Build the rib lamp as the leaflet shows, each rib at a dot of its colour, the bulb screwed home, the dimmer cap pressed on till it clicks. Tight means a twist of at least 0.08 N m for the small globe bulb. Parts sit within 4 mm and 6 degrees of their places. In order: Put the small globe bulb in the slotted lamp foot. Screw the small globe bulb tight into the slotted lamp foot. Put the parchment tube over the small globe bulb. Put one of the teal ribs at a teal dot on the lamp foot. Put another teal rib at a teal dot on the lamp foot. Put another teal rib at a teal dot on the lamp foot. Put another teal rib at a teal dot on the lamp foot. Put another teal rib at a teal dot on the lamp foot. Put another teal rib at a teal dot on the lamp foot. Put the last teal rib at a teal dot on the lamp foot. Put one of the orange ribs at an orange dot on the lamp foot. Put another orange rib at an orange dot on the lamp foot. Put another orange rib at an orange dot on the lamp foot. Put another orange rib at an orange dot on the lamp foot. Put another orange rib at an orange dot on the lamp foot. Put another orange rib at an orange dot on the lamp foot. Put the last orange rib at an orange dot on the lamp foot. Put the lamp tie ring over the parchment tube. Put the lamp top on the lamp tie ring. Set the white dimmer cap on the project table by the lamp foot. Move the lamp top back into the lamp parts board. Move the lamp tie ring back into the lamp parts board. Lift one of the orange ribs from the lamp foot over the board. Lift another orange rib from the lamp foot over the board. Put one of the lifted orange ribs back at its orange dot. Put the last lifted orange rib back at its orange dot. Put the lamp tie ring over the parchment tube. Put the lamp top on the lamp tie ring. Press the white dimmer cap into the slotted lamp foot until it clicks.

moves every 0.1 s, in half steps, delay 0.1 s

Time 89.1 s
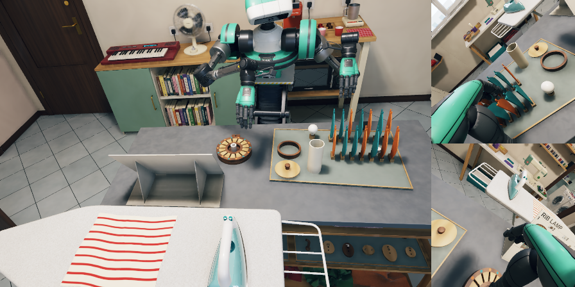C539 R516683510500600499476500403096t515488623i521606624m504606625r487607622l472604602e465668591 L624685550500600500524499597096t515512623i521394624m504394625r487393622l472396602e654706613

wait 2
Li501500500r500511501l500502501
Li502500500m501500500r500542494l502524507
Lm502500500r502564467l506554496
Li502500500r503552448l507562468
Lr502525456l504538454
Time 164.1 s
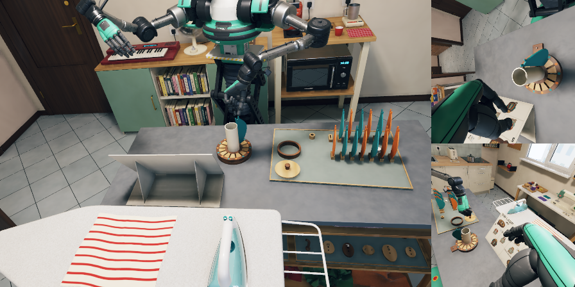C539 R396605551538591518546499411096t515488623i521606624m504606625r487607622l472604602e396612621 L501674507485578439562460433003t515466625i515440626m506457574r490460566l479461560e592620558

L473492444421544502500
L465484458418550502500
L456476477415558499500
L448470497411562498500
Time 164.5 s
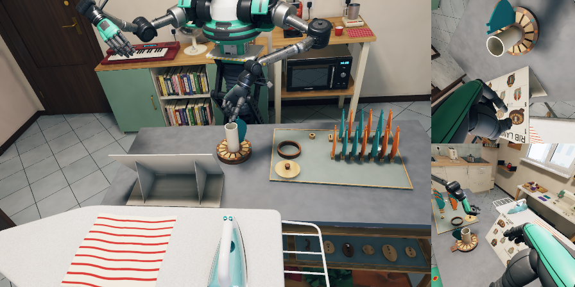C539 R396605551538591518546499411096t515488623i521606624m504606625r487607622l472604602e396612621 L495672493462537415544426449003t515466625i515440626m506457574r490460566l479461560e594621559

L444466518411564498500
L447464538411566498500
L456462552414564501500
L469464562418560502500
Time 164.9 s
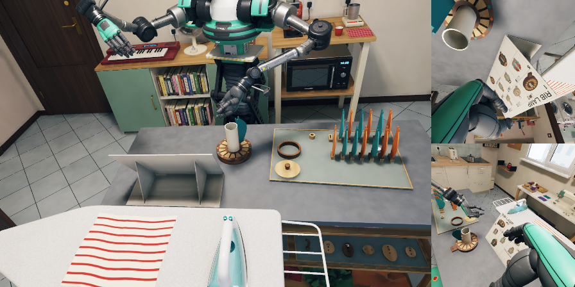C539 R396605551538591518546499411096t515488623i521606624m504606625r487607622l472604602e396612621 L481662498423484438525403494003t515466625i515440626m506457574r490460566l479461560e596624562

L487468560425556503500
L511474549434550500500
L533482535445544497500e526492522
L553494517457538490500e532488527
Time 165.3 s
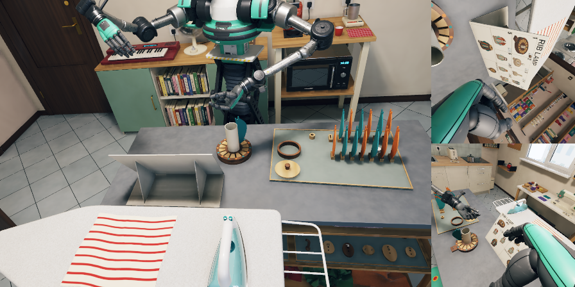C539 R396605551538591518546499411096t515488623i521606624m504606625r487607622l472604602e396612621 L478656510409465480529409528003t515466625i515440626m506457574r490460566l479461560e600625565

L571508504468534481500e532482527
L589518488475528471500e532474527
L604528475483520462500e530468526
L619536464490512452500e529464528
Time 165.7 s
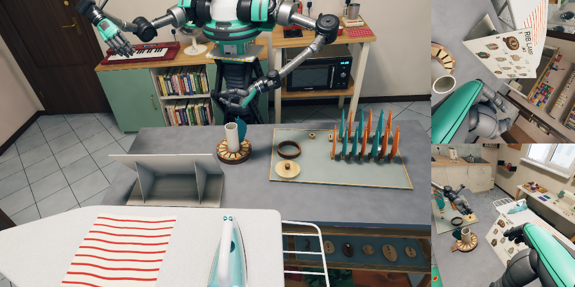C539 R396605551538591518546499411096t515488623i521606624m504606625r487607622l472604602e396612621 L494658512403479513524414544003t515466625i515440626m506457574r490460566l479461560e608619572

L632540460496506444500e526462528
L645542458500500436500
L655540456501494432500
L662534458501490429500
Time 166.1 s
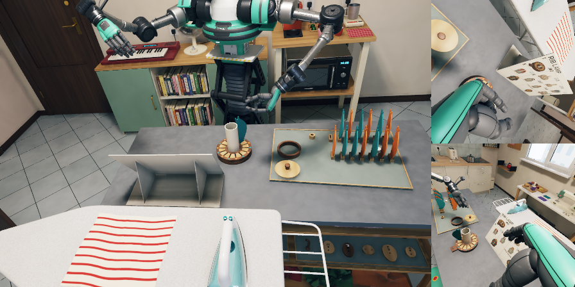C539 R396605551538591518546499411096t515488623i521606624m504606625r487607622l472604602e396612621 L518667506402514517495411546003t515466625i515440626m506457574r490460566l479461560e612613576

L666526462501486429500
Re499500501 L666516467501484429500e507464513
L663506473501482429500e504466510
L655498479501484432500e502468507
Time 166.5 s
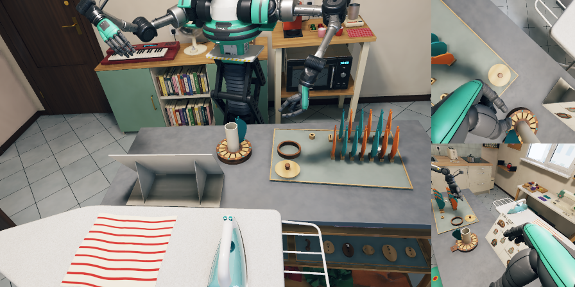C539 R396605551538591518546499411096t515488623i521606624m504606625r487607622l472604602e396612622 L557675498423564509444427540003t515466625i515440626m506457574r490460566l479461560e614604580

L647486482498484435500
L636478491500484439500
L622472494499486443500
L607468497499488449500
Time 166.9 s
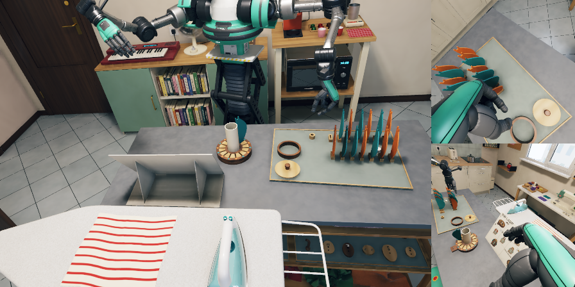C539 R396605551538591518546499411096t515488623i521606624m504606625r487607622l472604602e396612622 L588673496458591503414459531003t515466625i515440626m506457574r490460566l479461560e615598582

L592468499499488455500
L578466499499488460500
L564470500501490467500
L550474500499494475500
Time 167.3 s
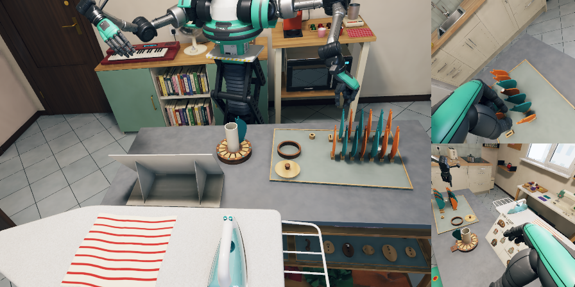C539 R396605551538591518546499411096t515488623i521606624m504606625r487607622l472604602e396612622 L608666496487599500404488524003t515466625i515440626m506457574r490460566l479461560e614596582

L534480502499496480500
L521484501498496487500
L510492501500498494500
hold
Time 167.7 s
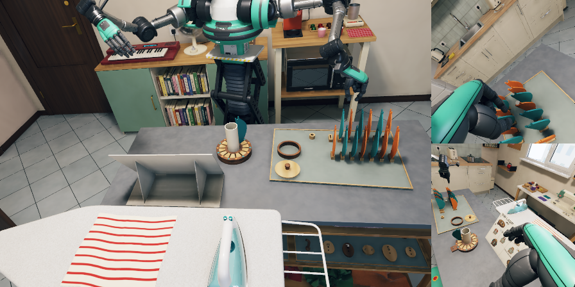C539 R396605551538591518546499411096t515488623i521606624m504606625r487607622l472604602e396612622 L615662496499600500402499521003t515466625i515440626m506457574r490460566l479461560e614595582

L500500500
hold
hold
L500530500
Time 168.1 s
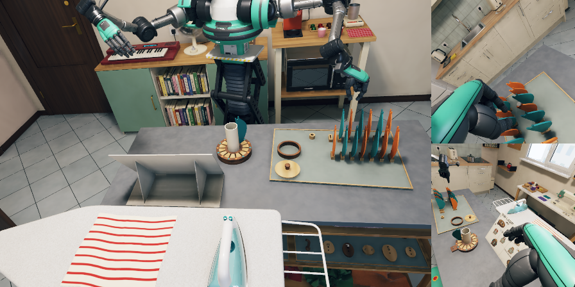C539 R396605551538591518546499411096t515488623i521606624m504606625r487607622l472604602e396612622 L615662496500600500402500521003t515466625i515440626m506457574r490460566l479461560e614595582

L499566501
L499598501
L500608500499500499500t500501499i500499499
L500604500
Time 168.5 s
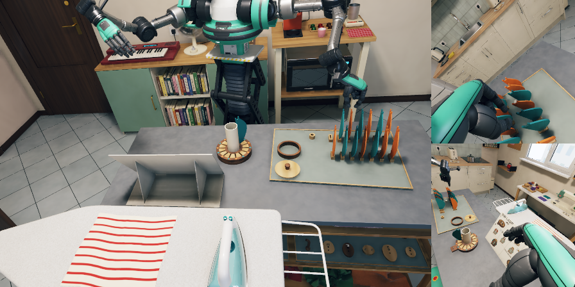C539 R396605551538591518546499411096t515488623i521606624m504606625r487607622l472604602e396612622 L615677496500600501402500521003t515466625i515440626m506457574r490460566l479461560e614604579

L499584501t500501500
L497546500
L499516501
hold
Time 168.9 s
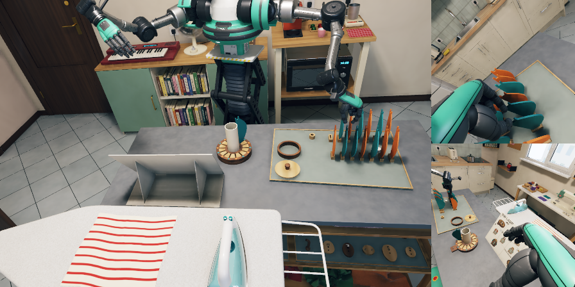C539 R396605551538591518546499411096t515488623i521606624m504606625r487607622l472604602e396612622 L615691496500600500402500520004t515468625i516440625m506456575r490460566l479461560e613612578

hold
L500518500
L499540501
L499554501
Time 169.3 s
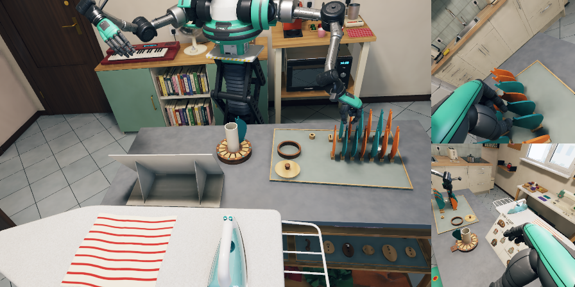C539 R396605551538591518546499411096t515488623i521606624m504606625r487607622l472604602e396611622 L615692496500600500402500520004t515467625i516440625m506456575r490460566l479461560e613612578

L499550501
L499532501
hold
hold
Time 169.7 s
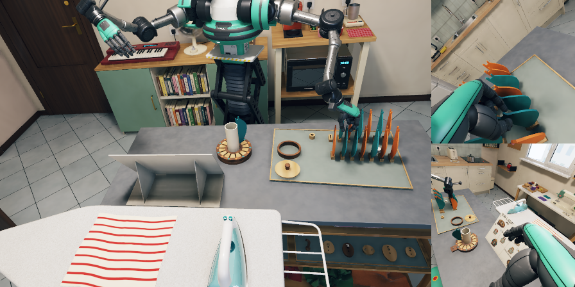C539 R396605551538591518546499411096t515488623i521606624m504606625r487607622l472604602e396612622 L615702496500600500402500520004t515467625i516440625m506456575r490460566l479461560e611619577

Lt500496500i500501501
Lt500494500i500503501
Lt500494500i500504500
Lt500494500i501507500
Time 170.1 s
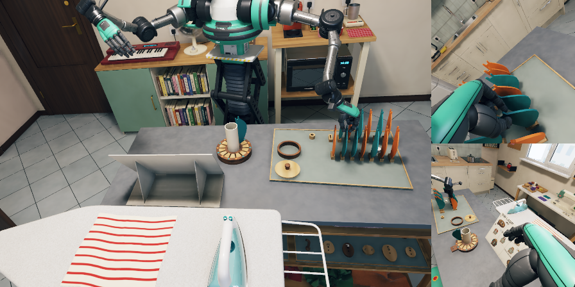C539 R396605551538591518546499411096t515488623i521606624m504606625r487607622l472604602e396612622 L615702496500600500402500520000t515463625i516442626m506456574r490460566l479461560e611619577

Lt500494500i501507500
Li501506499
Lt501495498i501506497m500500499r500500499l500500499
Lt501492496i501505497m500500497r500500497l500500497
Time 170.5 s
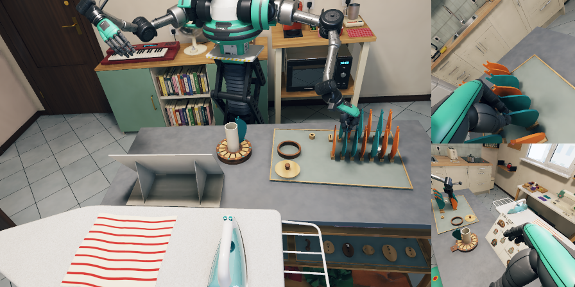C539 R396605551538591518546499411096t515488623i521606624m504606625r487607622l472604602e396612622 L615702496500600500402500520000t515462626i516447626m506456574r490460566l479461559e611619577

Lt501491497
Li501504498m500500497r500500497
Lt501493498m500500497r500500497l501499498
hold
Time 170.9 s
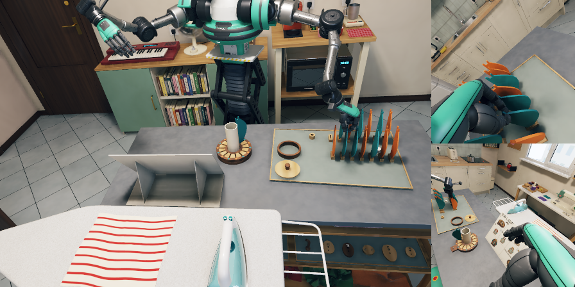C539 R396605551538591518546499411096t515488623i521606624m504606625r487607622l472604602e396612622 L615702496500600500402500520000t515459625i516444626m506456570r490460562l479461556e611619577

Li501507498m500500497r500499498l501499498
L500496500
L503474500
L503446500m500500498r500499498l500500499
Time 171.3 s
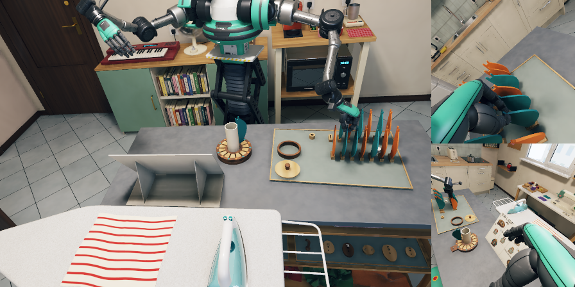C539 R396605551538591518546499411096t515488623i521606624m504606625r487607622l472604602e396612622 L615701496500600500402500520000t515459624i516445626m506456568r490459561l479460555e612618577

L503416500
L501396501
L501384501
L500380500
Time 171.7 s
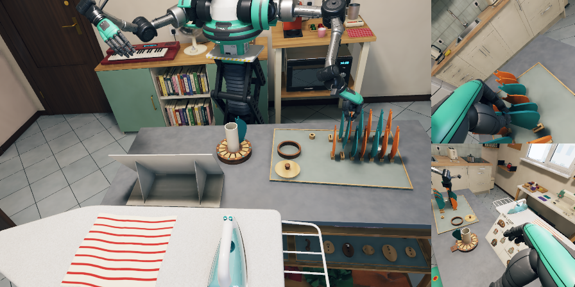C539 R396605551538591518546499411096t515488623i521606624m504606625r487607622l472604602e396611622 L615681496501600500402501521000t515459624i516445626m506456566r490459559l479460554e614603579

L491382497
L479388493500498500500
L454420487500496500500
L432454479500496500500
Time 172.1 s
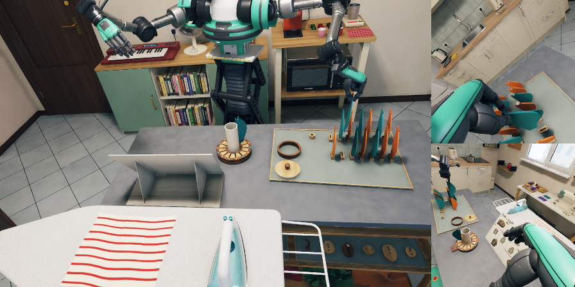C539 R396605551538591518546499411096t515488623i521606624m504606625r487607622l472604602e396611622 L611659495501600499402501519000t515459624i516445626m506456566r490459559l479460554e614597580

L426478479500494500500e475648457
L432490482500490500500e459636456
L433496486500490500500e454588459
L432500488500492497500e458532457
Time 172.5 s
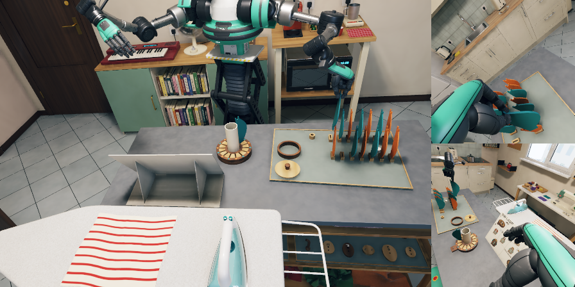C539 R396605550538591518546499411096t515488623i521606624m504606625r487607622l472604602e396612622 L597656492500600500401500514000t515459624i516445626m506456566r490459559l479460554e607621572

L436498492500492497500e469490463
L445498497499490499500e481464471
L455498504500486500500e487454479
L460500504500486500500e484452476
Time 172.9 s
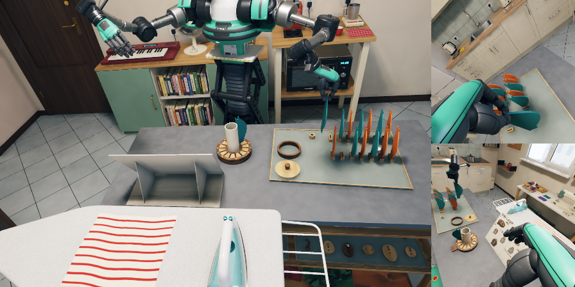C539 R396605551538591518546499411096t515488623i521606624m504606625r487607622l472604602e396611622 L585656491502600499400502506000t515459624i516445626m506456566r490459559l479460554e602616565

L460500504500486500500e481456476
L458500504500486500500e477460475
Re500498500 L449496510500482500500e470452474
Re499498501 L442496514500476500500e461448471
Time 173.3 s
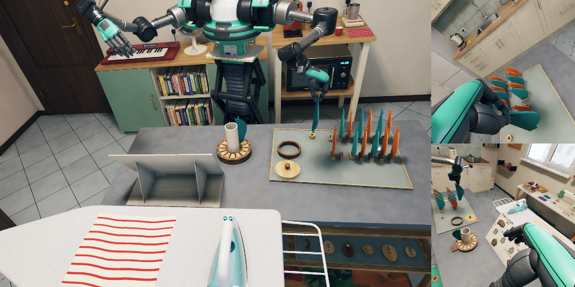C539 R396605551538591518546499411096t515488623i521606624m504606625r487607622l472604602e396611622 L576656492502600499400502495000t515459624i516445626m506456566r490459559l479460554e598607560

L440496517500472500500e455450471
L430496519501466499500e443452468
L411496523501458499500e424446464
L395496530501450499500e411454463
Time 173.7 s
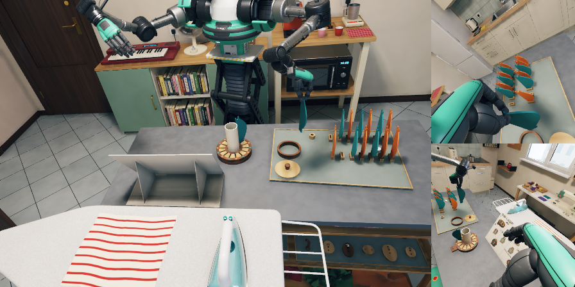C539 R396605551538591518545499411096t515488623i521606624m504606625r487607622l472604602e396611622 L563656495502600500403502475000t515459624i516445626m506456566r490459559l479460554e590600556

L388494534501446499500e407464467
L386496538501442499500e407468475
L388500545500440500500e417484479
L392498552500436500500t502494498e436498486
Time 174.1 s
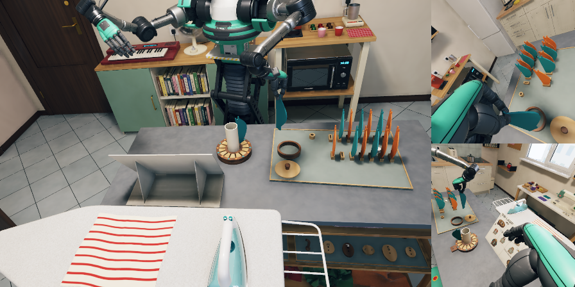C539 R396605551538591518546499411096t515488623i521606624m504606625r487607622l472604602e396611622 L537655503504600501423503436000t515459624i516445626m506456566r490459559l479460554e568590548

L398498558501434501500e454506490
L404500560501432501500e470508494
L410502563501432501500e486506498
L422502561501438501500
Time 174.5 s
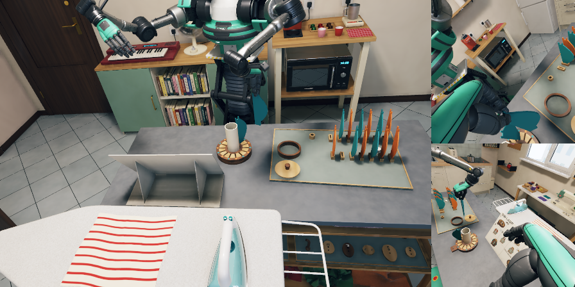C539 R396605551538591518546499411096t515488623i521606624m504606625r487607622l472604602e396611622 L517655515503600503462504408000t515459624i516445626m506456566r490459559l479460554e560591546

L440500551500450503500
L461500538502466504500
L482500519502482504500
hold
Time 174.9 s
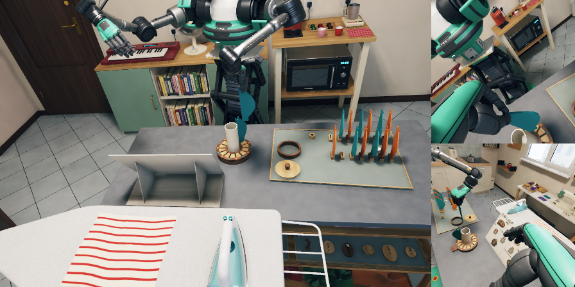C539 R396605551538591518546499411096t515488623i521606624m504606625r487607622l472604602e396611622 L508654522502600504487504401000t515459624i516445626m506456566r490459559l479460554e562591547

hold
hold
hold
L497504503501498501500
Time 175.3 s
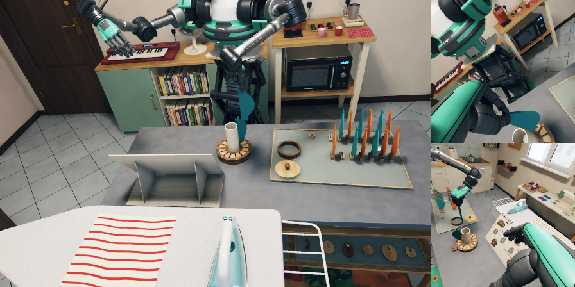C539 R396605551538591518546499411096t515488623i521606624m504606625r487607622l472604602e396611622 L508655522501600504487504401000t515459624i516445626m506456566r490459559l479460554e562591547

L494512503501494501500
L494526503501492501500
L496544502501492501500
L496570502501494501500
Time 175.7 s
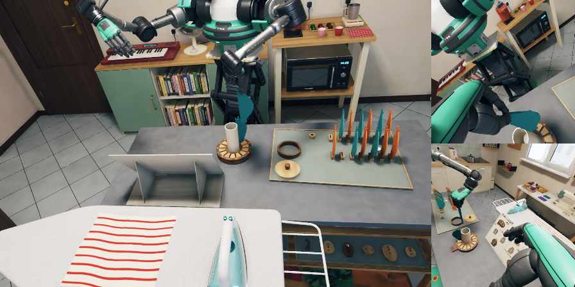C539 R396605551538591518546499411096t515488623i521606624m504606625r487607622l472604602e396611622 L507658523500600505491505401000t515459624i516445626m506456566r490459559l479460554e562593546

L497592500
L499604501
L500606500e476540494
L501600501
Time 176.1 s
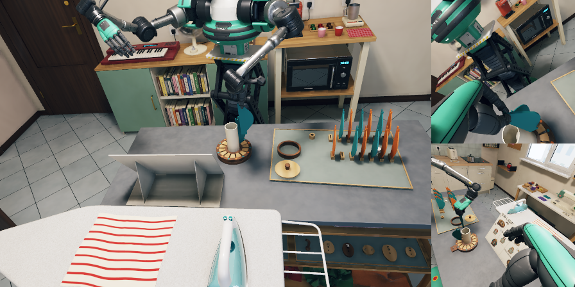C539 R396605551538591518546499411096t515488623i521606624m504606625r487607622l472604602e396611622 L506677523500600506493506400000t515459624i516445626m506456566r490459559l479460554e560600545

L501586501
L501564501
L500540500
L500518500
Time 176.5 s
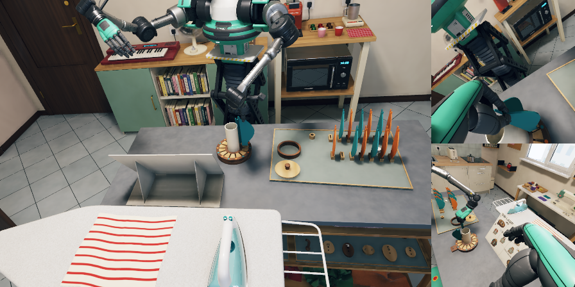C539 R396605551538591518546499411096t515488623i521606624m504606625r487607622l472604602e396611622 L506695523500600506494506400000t515459624i516445626m506456566r490459559l479460554e555610544

hold
hold
hold
L500500500501500499500
L499502499503498497500
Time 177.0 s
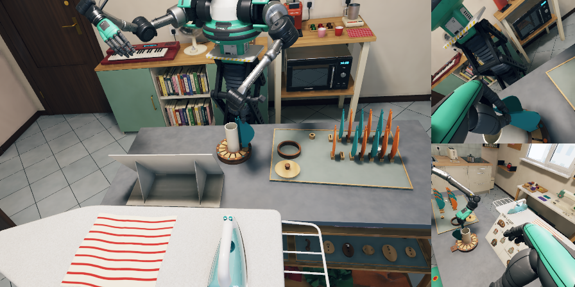C539 R396605551538591518546499411096t515488623i521606624m504606625r487607622l472604602e396611622 L506695523500600506493506400000t515459624i516445626m506456566r490459559l479460554e554610544

L499506501
L499508501
L500510500
L500510500
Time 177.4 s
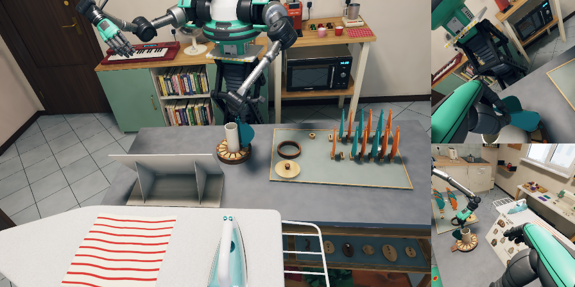C539 R396605551538591518546499411096t515488623i521606624m504606625r487607622l472604602e396611622 L506697523501600507494507400000t515459624i516445626m506456566r490459559l479460554e553611544

L500508500
hold
hold
hold
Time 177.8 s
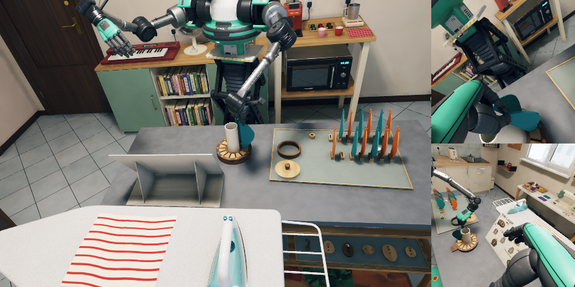C539 R396605551538591518546499411096t515488623i521606624m504606625r487607622l472604602e396611622 L506698523501600507494507400000t515459624i516445626m506456566r490459559l479460554e552612544

L501510501500502500500
L501520501501502499500t501496499i500505498
L500516500t500499500i500502500
Lt500501500i500499500
L500500500t500501500i500499500
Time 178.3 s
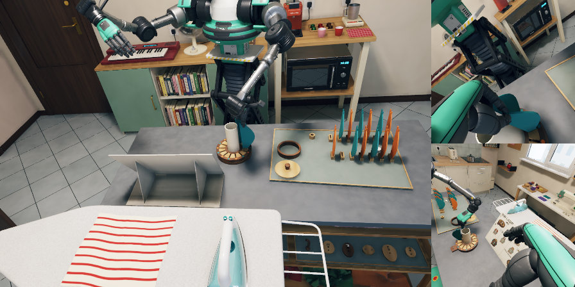C539 R396605551538591518546499411096t515488623i521606624m504606625r487607622l472604602e396611622 L506701523502600508494508401000t515460625i516444626m506456566r490459559l479460554e551614544

Lt500502500i500498500
Lt500502500i500497500
Lt501504500i500496500
Lt500504500m500500502r500500502l500500502
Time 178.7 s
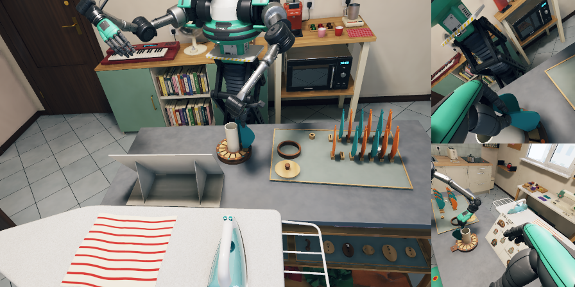C539 R396605551538591518546499411096t515488623i521606624m504606625r487607622l472604602e396611622 L506701523502600508494508401000t515462625i516442626m506456566r490459559l479460554e551614544

Li499499500m500500505r500502503l500502503
Lr500502503l501502503
Lm500500505r500501503l501501503
Li500501499
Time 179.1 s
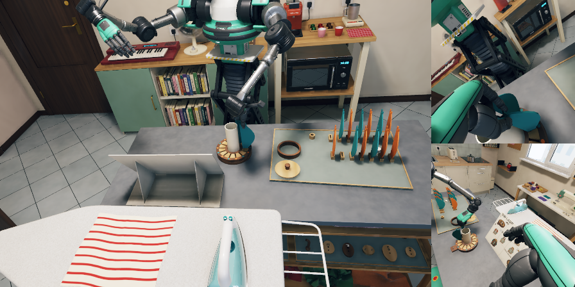C539 R396605551538591518546499411096t515488623i521606624m504606625r487607622l472604602e396611622 L506701523502600508494508401003t515466625i516440626m506456570r490460562l479461556e551614544

Lr500500502
Lm500500502r500500502l500500501
Ll500500501
L500494500l500500501
L500472500r500499501
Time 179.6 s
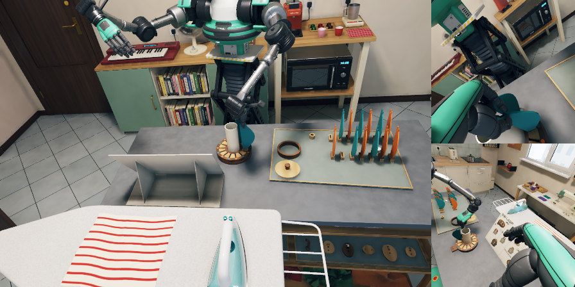C539 R396605551538591518546499411096t515488623i521606624m504606625r487607622l472604602e396611622 L506701523502600508494508401002t515466625i516441625m506457574r490460565l479461559e551614544

L507450501
L538448500499504501500
L572462502500506500500
L598482505500510500500e585484512
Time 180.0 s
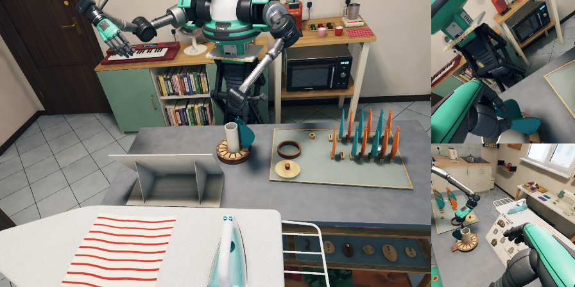C539 R396605551538591518546499411096t515488623i521606624m504606625r487607622l472604602e396611622 L511692523501600507492507401002t515466625i516441625m506457574r490460566l479461559e556609544

L606494504500512500500e584494516
L610500503499518501500
L610498503500526500500t500502500i500498500
L609500504499536499500
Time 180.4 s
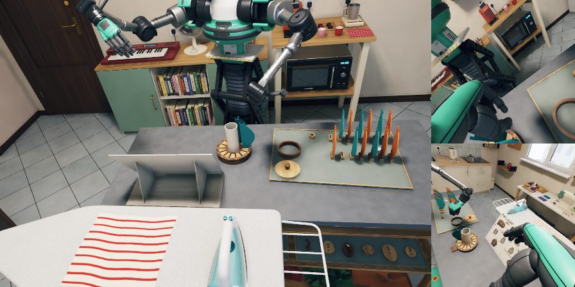C539 R396605551538591518546499411096t515488623i521606624m504606625r487607622l472604602e396611622 L536691524501600505479505402003t515466625i516441625m506456574r490460566l479461559e577606549

L608500503499542499500
L609500504500546500500e569504535
L610500503500548500500
L610500503499548501500
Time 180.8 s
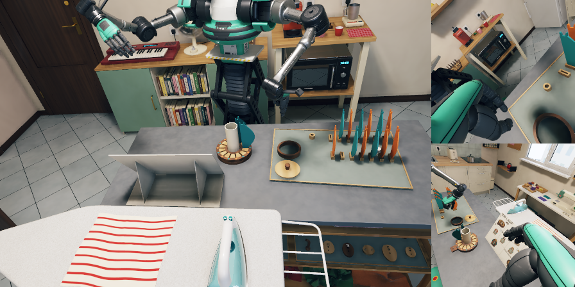C539 R396606551538591518546499411096t515488623i521606624m504606625r487607622l472604602e396612622 L558691525502600503449504414005t515468625i516439625m506456575r490460566l479461559e591606556

L609498501499548501500
L610500503500552500500
L608500503500554500500
L608500503499558501500
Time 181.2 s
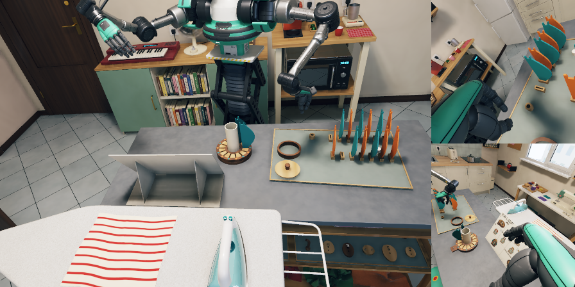C539 R396605551538591518546499411096t515488623i521606624m504606625r487607622l472604602e396612622 L581691525501600502422502437005t515468625i516439625m506456575r490460566l479461559e606608568

L609500501499560501500
L610502503499564501500e563524596
L609500501499568501500e555516608
L606500502497570500500
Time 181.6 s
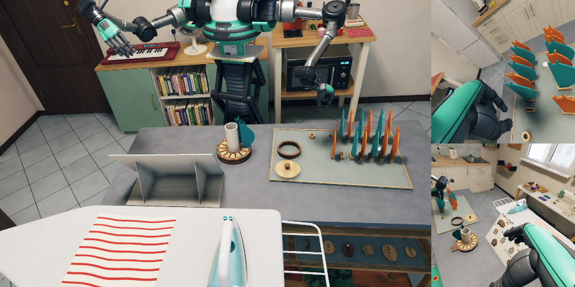C539 R396605551538591518546499411096t515488623i521606624m504606625r487607622l472604602e396612622 L601691526500600501404500471005t515468625i516439625m506456575r490460566l479461559e616612583

L596502500497568500500
L576500501500556500500
L555498500500542500500
L531500499499524499500
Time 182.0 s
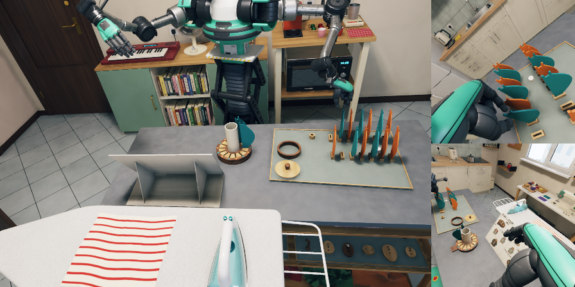C539 R396605551538591518546499411096t515488623i521606624m504606625r487607622l472604602e396611622 L619691527499600501401499514005t515468625i516439625m506456575r490460566l479461559e623613603

hold
hold
hold
L501520501
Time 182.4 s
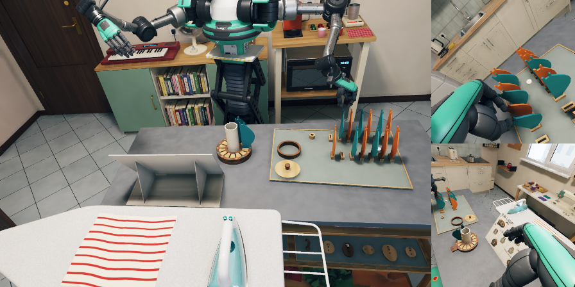C539 R396605551538591518546499411096t515488623i521606624m504606625r487607622l472604602e396611622 L621691527500600500402500521005t515468625i516439625m506456575r490460566l479461559e624613607

L504542504e497506486
L504554504
L501550501
L500530500
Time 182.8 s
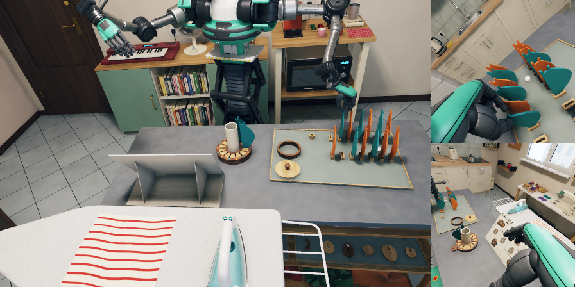C539 R396605551538591518546499411096t515488623i521606624m504606625r487607622l472604602e396611622 L622701527500600500402500521005t515468625i516439625m506456575r490460566l479461559e623613604

L500512500
hold
Lt500496499i500502500
Lt500493500i500504501
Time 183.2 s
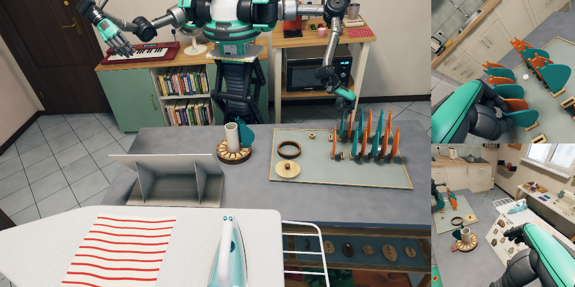C539 R396605551538591518546499411096t515488623i521606624m504606625r487607622l472604602e396611622 L622702527500600500402500520004t515467625i516440625m506456575r490460566l479461559e623613603

Lt500494500i500504500
Lt500496500i500505500
Lt500495500i501507500
Lt500495500
